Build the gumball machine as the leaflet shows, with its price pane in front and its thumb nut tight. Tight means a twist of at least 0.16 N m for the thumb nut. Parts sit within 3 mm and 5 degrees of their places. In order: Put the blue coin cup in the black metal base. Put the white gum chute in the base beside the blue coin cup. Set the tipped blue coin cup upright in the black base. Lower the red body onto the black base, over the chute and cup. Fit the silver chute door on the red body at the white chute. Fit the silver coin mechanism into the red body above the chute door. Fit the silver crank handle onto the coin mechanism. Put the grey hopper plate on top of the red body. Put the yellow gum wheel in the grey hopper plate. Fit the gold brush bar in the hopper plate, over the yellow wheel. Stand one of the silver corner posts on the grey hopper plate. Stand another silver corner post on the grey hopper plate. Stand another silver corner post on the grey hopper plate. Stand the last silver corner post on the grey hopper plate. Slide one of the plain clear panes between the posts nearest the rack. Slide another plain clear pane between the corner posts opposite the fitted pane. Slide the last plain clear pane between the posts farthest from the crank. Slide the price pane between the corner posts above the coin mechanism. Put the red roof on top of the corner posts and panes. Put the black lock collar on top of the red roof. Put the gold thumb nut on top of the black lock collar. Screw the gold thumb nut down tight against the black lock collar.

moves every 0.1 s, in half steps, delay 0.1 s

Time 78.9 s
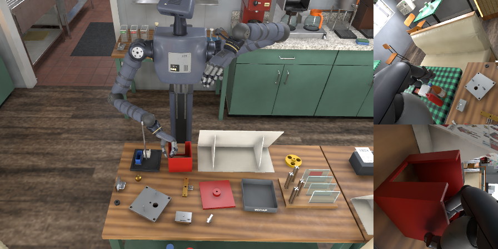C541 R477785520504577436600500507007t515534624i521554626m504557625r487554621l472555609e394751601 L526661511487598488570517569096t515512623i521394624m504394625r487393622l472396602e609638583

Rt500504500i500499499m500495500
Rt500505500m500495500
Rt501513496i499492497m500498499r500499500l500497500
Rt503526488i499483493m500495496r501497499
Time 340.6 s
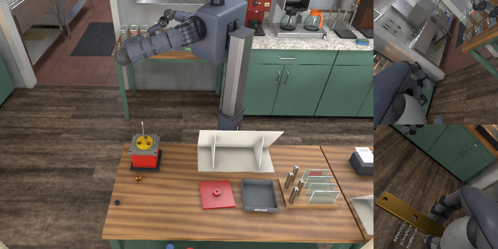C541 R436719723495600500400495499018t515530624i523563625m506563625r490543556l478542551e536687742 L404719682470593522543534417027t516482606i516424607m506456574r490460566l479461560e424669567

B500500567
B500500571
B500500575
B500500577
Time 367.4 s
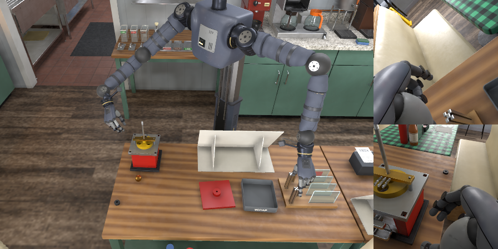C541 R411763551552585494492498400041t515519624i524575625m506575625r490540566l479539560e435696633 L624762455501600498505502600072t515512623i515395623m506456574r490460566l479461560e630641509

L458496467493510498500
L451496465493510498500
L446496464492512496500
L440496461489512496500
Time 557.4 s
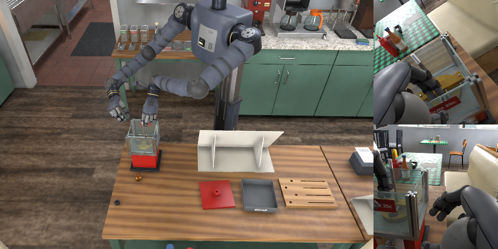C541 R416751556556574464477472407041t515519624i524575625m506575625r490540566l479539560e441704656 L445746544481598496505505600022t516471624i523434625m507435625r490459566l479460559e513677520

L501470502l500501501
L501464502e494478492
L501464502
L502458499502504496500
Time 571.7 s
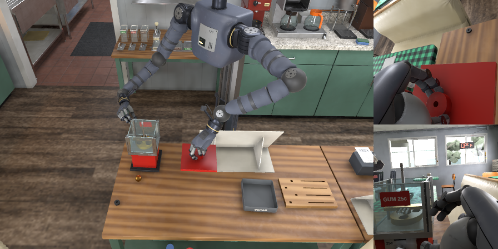C541 R425760561557553438465447423041t515519624i524575625m506575625r490540566l479539560e456714656 L510734479501600500582499558031t515477624i524432625m506431625r490458556l478458551e599646489

L424442546
L422450553
L419460552
L416470549
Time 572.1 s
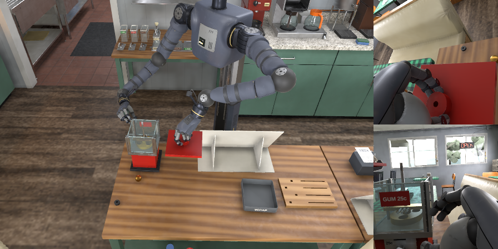C541 R425760561557553438465447423041t515519624i524575625m506575625r490540566l479539560e456714656 L493722490501600500582499558031t515477624i524432625m506431625r490458556l478458551e584644485

L416482552e401494492
L414490559
L416496562
L419502565e398508513
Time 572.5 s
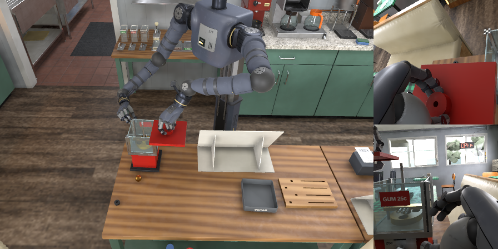C541 R425760561557553438465447423041t515519624i524575625m506575625r490540566l479539560e456714656 L474719502501600500582499558031t515477624i524432625m506431625r490458556l478458551e562645485

L420506569
L417508572e394514528
Re500504500 L415508570
L418504563
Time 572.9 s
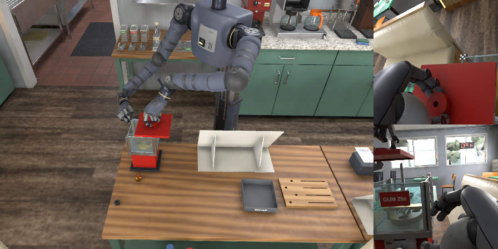C541 R425760561557553438465447423041t515519624i524575625m506575625r490540566l479539560e456716657 L456722517502600500582499558031t515477624i524432625m506431625r490458556l478458551e538647492

L433504551
L460512537
L481502518
hold
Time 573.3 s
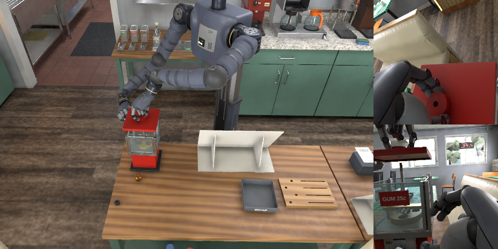C541 R424760561557553437465447423041t515519624i524575625m506575625r490540566l479539560e456715656 L443723527502600500582499558030t515477624i524432625m506431625r490458556l478458551e527650498

hold
Lt504469489r500499500
hold
L502502499498500501500
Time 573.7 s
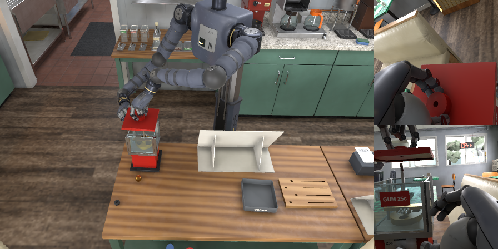C541 R425760561557553438465447423041t515519624i524575625m506575625r490540566l479539560e456715656 L443723527501600500582499558030t515476624i524432625m506431625r490458556l478458551e527650498

L505506496
L506508495
L506508495497498500500
L505508496
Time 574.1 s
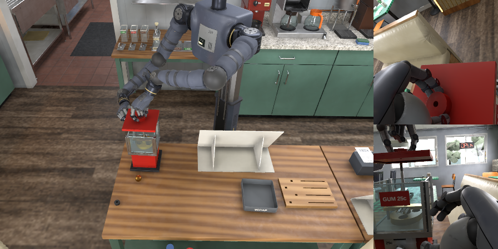C541 R425760561557553438465447423041t515519624i524575625m506575625r490540566l479539560e456715656 L444725526501600499582500558030t515476624i524432625m506431625r490457556l478458551e527651498

L503506500
L503504500
hold
hold
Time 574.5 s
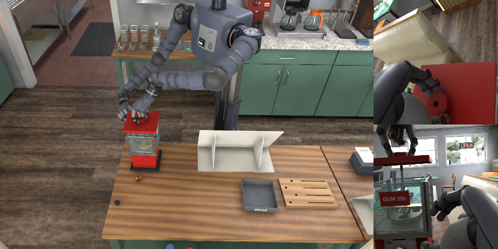C541 R425760561557553438465447423041t515519624i524575625m506575625r490540566l479539560e456715656 L444726526501600498581500558030t515476624i524432625m506431625r490457556l478458551e528652498

hold
L500496503
L498496507
L499498506500502500500
hold
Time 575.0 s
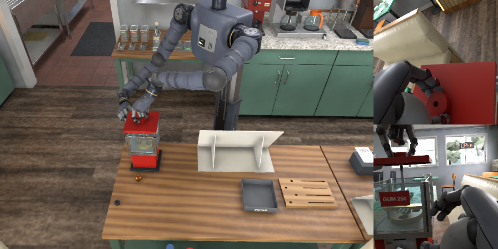C541 R425760561557553438465447423041t515519624i524575625m506575625r490540566l479539560e456715656 L444726527501600498581500558030t515476624i524432625m506431625r490457556l478458551e527652498

L501498502
hold
hold
L500500500
L500504500
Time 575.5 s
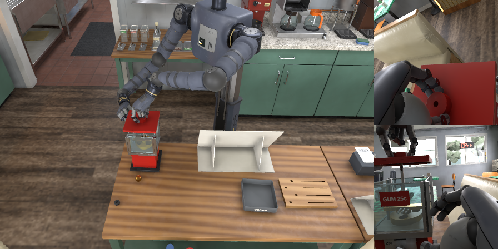C541 R425760561557553438465447423041t515519624i524575625m506575625r490540566l479539560e456715656 L444726527501600498582500558030t515476624i524432625m506431625r490457556l478458551e527652498

L502506499
L502504499
L502502499
hold
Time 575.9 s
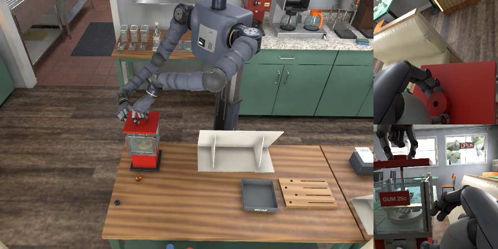C541 R425760561557553438465447423041t515519624i524575625m506575625r490540566l479539560e456715656 L444728527501600499582500558030t516476624i524432625m506431625r490457556l478458551e527653498

hold
hold
L500502500
L500508500
L500512500
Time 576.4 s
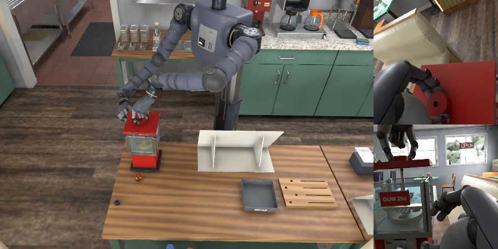C541 R425760561557553438465447423041t515519624i524575625m506575625r490540566l479539560e456715656 L444729527501600498582500558030t516476624i524432625m506431625r490457556l478458551e527654498

L500512500
L500510500
L500508500
L500506500e494498502
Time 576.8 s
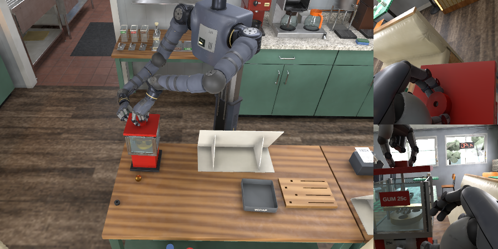C541 R425760561557553437465447423041t515519624i524575625m506575625r490540566l479539560e456715656 L444732527501600498582500558030t516476624i524432625m506431625r490457556l478458551e527655499

Re500500500 L500506500
hold
hold
Lt502469490i497516495m500517493
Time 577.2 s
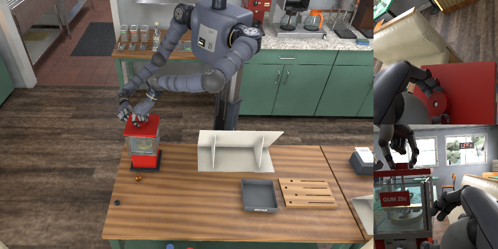C541 R425760561557553437465447423041t515519624i524575625m506575625r490540566l479539560e456715656 L444732527501600498582500558030t516476624i524432625m506431625r490457556l478458551e526655499

hold
hold
L502498499
L502494499
hold
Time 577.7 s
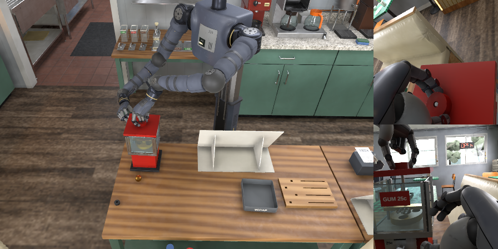C541 R425760561557553437465447423041t515519624i524575625m506575625r490540566l479539560e456715656 L444732527501600499582500558031t516477624i523432625m506431625r490457556l478458551e526654499

L502496499
L503498500
L503500500
L503504500
L503504500
hold
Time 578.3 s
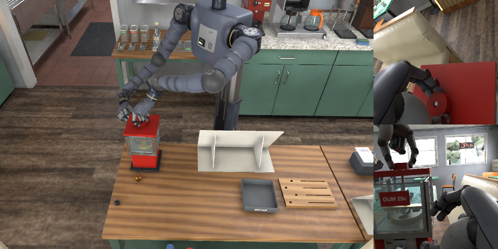C541 R425760561557553437465447423041t515519624i524575625m506575625r490540566l479539560e456715656 L444733527501600498582500558030t516477624i523432625m506431625r490457556l478458551e527655499

hold
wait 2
L502500499
L502504499
L502504499
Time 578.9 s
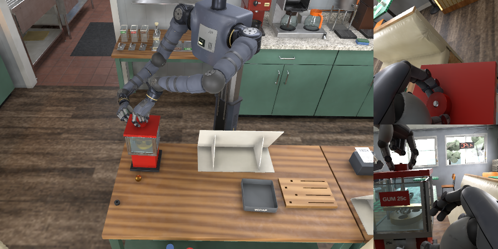C541 R425760561557553437465447423041t515519624i524575625m506575625r490540566l479539560e456715656 L444734527501600498582500558030t516477624i523432625m506431625r490457556l478458551e526655499

hold
L502502499
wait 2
L502498499
L502494499
L502492499
hold
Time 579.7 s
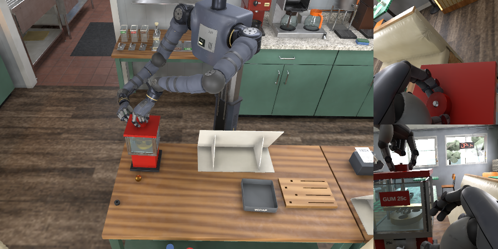C541 R424760561557553437465447423041t515519624i524575625m506575625r490540566l479539560e456715656 L444733527501600499582500558030t516477625i523432625m506431625r490457556l478458551e527655499

L500496500
L500500500
L500502500
L500504500
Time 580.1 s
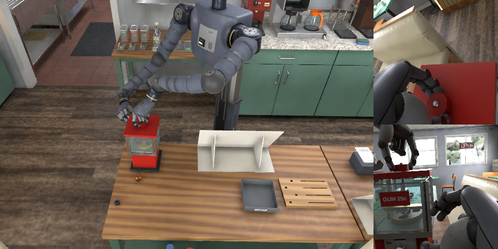C541 R425760561557553437465447423041t515519624i524575625m506575625r490540566l479539560e456715656 L444733527501600498582500558030t516477625i523432625m506431625r490457556l478458551e526656499

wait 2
L500500500
L500496500
L500494500
L500492500
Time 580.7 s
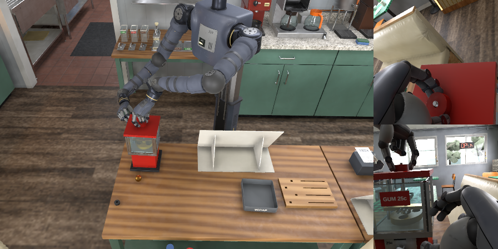C541 R425760561557553438465447423041t515519624i524575625m506575625r490540566l479539560e456715656 L444733527501600499582500558030t515477625i523432625m506431625r490457556l478458551e526656499

hold
L501494502
hold
hold
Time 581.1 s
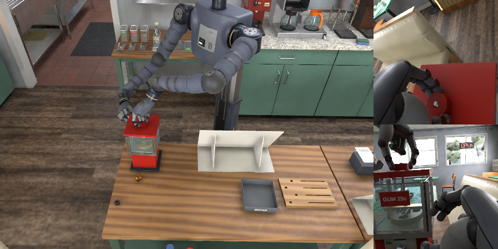C541 R425760561557553438465447423041t515519624i524575625m506575625r490540566l479539560e456715656 L444733527501600498582500558030t515477625i523432625m506431625r490457556l478458551e526655499

L500498500502498499500
Lt501468489i498515496
L500498500
hold
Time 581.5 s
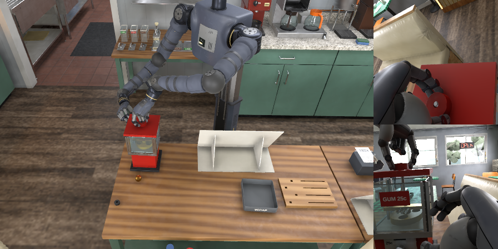C541 R425760561557553438465447423041t515519624i524575625m506575625r490540566l479539560e456715656 L444733527502600499581499558030t515477624i523432625m506431625r490457556l478458551e526655499

hold
hold
hold
L502498499
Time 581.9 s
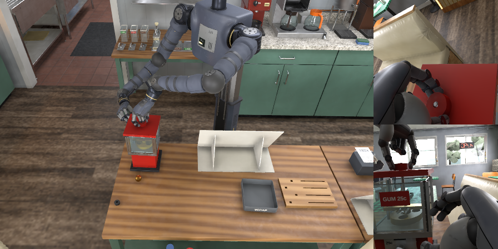C541 R425760561557553437465447423041t515519624i524575625m506575625r490540566l479539560e456715656 L444733527502600499581499558030t514477624i523433625m506431625r490457556l478458551e526655499

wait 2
L502500499500498497500
L502502499502496499500
L502504499500496500500t503468490
L502504499
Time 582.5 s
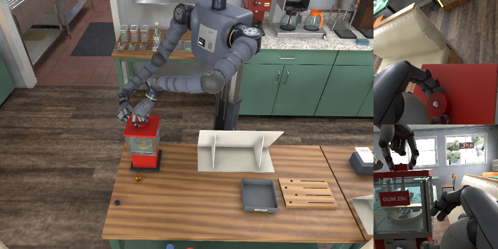C541 R425760561557553437465447423041t515519624i524575625m506575625r490540566l479539560e456715656 L444733527502600500580498560030t514477624i523433625m506431625r490457556l478458551e526656499

L502504499
L502506499
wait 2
L502502499t504468489
L501498502
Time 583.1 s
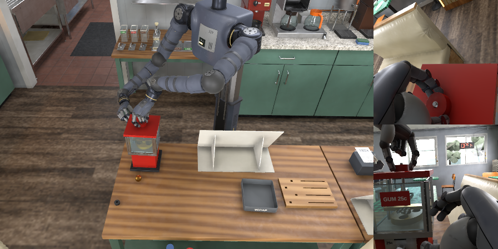C541 R425760561557553437465447423041t515519624i524575625m506575625r490540566l479539560e456715656 L444733527502600499580499560030t514477625i523433625m506431625r490457556l478458551e526656499

L501496502
hold
L501496502
hold
L501498502
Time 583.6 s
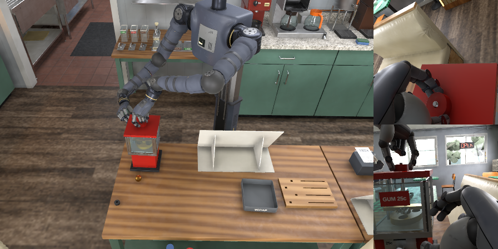C541 R425760561557553438465447423041t515519624i524575625m506575625r490540566l479539560e456715656 L444733527502600499580498560030t515477625i523433625m506431625r490457556l478458551e526656499

L501502502
L500502500
L500502500
hold
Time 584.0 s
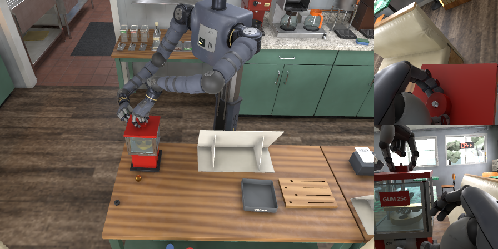C541 R425760561557553438465447423041t515519624i524575625m506575625r490540566l479539560e456715656 L444734527503600499580498560030t515477625i523433625m506431625r490457556l478458551e526657500

hold
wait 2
L500502500501500502500
L502506499503500503500
L502508499
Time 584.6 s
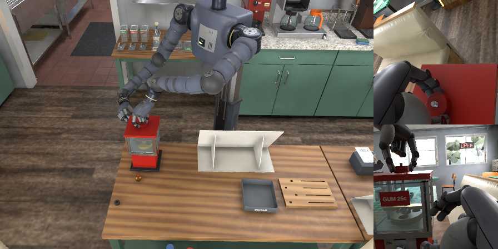C541 R425760561557553438465447423041t515519624i524575625m506575625r490540566l479539560e456715656 L444735527502600500580499560030t515477625i523433625m506431625r490457556l478458551e526658499

L503506500
L501506502
L501508502
L502508499
